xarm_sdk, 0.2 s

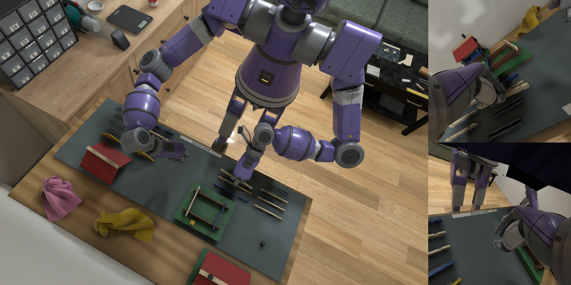R 415 -171 88, -3 7 -100, -59 80 7, 14, tips 15 32 124, 23 61 126, 7 61 125, -10 40 66. L 359 69 50, 7 0 -100, -100 0 -7, 0, tips 14 -39 125, 24 -52 126, 6 -54 125, -10 -40 61. Base. Camera 739 54 970, -46 -13 -88, -45 89 11
right.set_servo_cartesian([415.0, -170.6, 88.3, 176.0, 1.1, -143.8])
right.set_gripper_position(120)
right.move_thumb(14.7, 32.4, 124.2)
right.move_index(23.5, 61.1, 125.7)
right.move_middle(6.6, 61.0, 125.0)
right.move_ring(-10.0, 40.2, 65.9)
left.set_servo_cartesian([358.9, 68.6, 50.2, -176.1, -0.1, -89.8])
left.set_gripper_position(0)
left.move_thumb(14.4, -38.7, 124.5)
left.move_index(24.2, -52.0, 125.9)
left.move_middle(5.9, -54.0, 125.0)
left.move_ring(-9.8, -40.1, 60.7)
base.move(0.0, 0.0, 0.0)

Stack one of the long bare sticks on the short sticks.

right.set_servo_cartesian([382.5, -216.3, 80.8, 175.8, 0.1, -128.0])
right.set_gripper_position(121)
right.move_thumb(14.6, 32.4, 124.2)
right.move_index(23.7, 61.3, 125.6)
right.move_middle(6.1, 60.7, 124.9)
right.move_ring(-10.0, 40.1, 65.5)
left.set_servo_cartesian([399.8, 52.2, 75.0, -176.3, 0.2, -89.8])
left.set_gripper_position(1)
left.move_thumb(16.0, -51.6, 119.5)
left.move_index(22.1, -44.4, 123.0)
left.move_middle(5.5, -48.2, 122.3)
left.move_ring(-9.8, -40.6, 58.2)
